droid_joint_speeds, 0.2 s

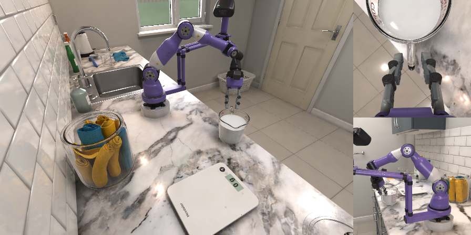R joints -63 36 84 54 53 55, 286 241 105, 39 -31 -87, -62 -79 0, 28. Camera 742 -251 498, -73 37 -58, 47 88 -3

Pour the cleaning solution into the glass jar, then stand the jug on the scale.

[0.02, 0.11, 0.10, -0.08, -0.20, 0.18, 0.66]
